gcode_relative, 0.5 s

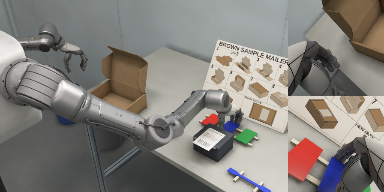R 783 -396 823, 0 0 -100, 100 1 0, 86, tips 11 1 134, 25 103 135, 7 103 135, -12 99 131. L 566 348 949, -8 3 -100, -94 34 9, 54, tips 13 -16 134, 25 -86 135, 6 -86 135, -11 -86 131. Base. Camera -290 -1040 1846, 56 60 -57, 69 -72 -8

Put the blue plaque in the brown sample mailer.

T1 G91 G1 X-0.3 Y0.8 Z44.3 A0.0 B0.0 C0.0 S62.1
T1 M100 (thumb) 0.5 7.2 -1.1
T1 M100 (index) -0.5 -5.4 -0.1
T1 M100 (middle) 0.1 -6.4 0.1
T1 M100 (ring) 0.0 -2.8 0.0
T2 G91 G1 X0.0 Y0.0 Z0.0 A0.0 B0.0 C0.0 S54.0
